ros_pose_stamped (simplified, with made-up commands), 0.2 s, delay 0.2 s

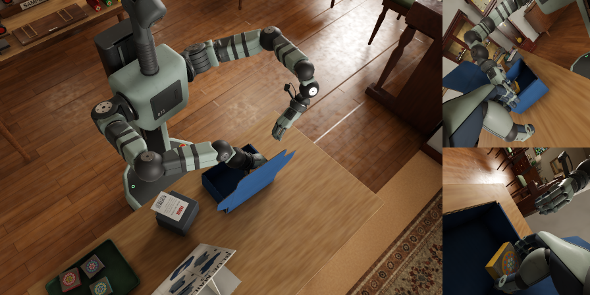R 527 80 861, 17 -1 -99, 14 99 1, 52, tips 12 1 105, 18 66 105, 3 67 105, -11 67 102. L 495 248 919, 0 -9 -100, -2 100 -9, 44, tips 13 -10 104, 18 -68 105, 4 -67 105, -11 -68 102. Base. Camera 873 -478 2017, -37 39 -84, 71 70 1
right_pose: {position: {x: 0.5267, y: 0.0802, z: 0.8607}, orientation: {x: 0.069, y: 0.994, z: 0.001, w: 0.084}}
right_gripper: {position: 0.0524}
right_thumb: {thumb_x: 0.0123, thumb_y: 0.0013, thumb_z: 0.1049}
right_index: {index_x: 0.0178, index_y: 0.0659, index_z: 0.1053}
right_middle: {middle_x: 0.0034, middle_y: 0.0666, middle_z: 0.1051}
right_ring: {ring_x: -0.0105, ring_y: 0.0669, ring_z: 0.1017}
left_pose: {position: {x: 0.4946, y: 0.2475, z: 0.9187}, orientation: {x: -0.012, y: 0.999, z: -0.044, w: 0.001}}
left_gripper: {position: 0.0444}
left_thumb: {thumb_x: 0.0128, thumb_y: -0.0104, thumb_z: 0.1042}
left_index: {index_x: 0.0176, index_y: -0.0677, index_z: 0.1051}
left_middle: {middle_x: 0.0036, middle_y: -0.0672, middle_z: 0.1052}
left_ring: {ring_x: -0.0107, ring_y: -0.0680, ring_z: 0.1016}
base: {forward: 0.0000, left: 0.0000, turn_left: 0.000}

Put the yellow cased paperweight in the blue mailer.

right_pose: {position: {x: 0.5266, y: 0.0793, z: 0.8340}, orientation: {x: 0.069, y: 0.994, z: 0.002, w: 0.086}}
right_gripper: {position: 0.0376}
right_thumb: {thumb_x: 0.0123, thumb_y: 0.0265, thumb_z: 0.1031}
right_index: {index_x: 0.0167, index_y: 0.0510, index_z: 0.1026}
right_middle: {middle_x: 0.0039, middle_y: 0.0597, middle_z: 0.1033}
right_ring: {ring_x: -0.0103, ring_y: 0.0643, ring_z: 0.1013}
left_pose: {position: {x: 0.4943, y: 0.2472, z: 0.9189}, orientation: {x: -0.012, y: 0.999, z: -0.043, w: 0.001}}
left_gripper: {position: 0.0442}
left_thumb: {thumb_x: 0.0128, thumb_y: -0.0099, thumb_z: 0.1042}
left_index: {index_x: 0.0177, index_y: -0.0675, index_z: 0.1051}
left_middle: {middle_x: 0.0037, middle_y: -0.0671, middle_z: 0.1052}
left_ring: {ring_x: -0.0106, ring_y: -0.0685, ring_z: 0.1016}
base: {forward: 0.0000, left: 0.0002, turn_left: 0.000}
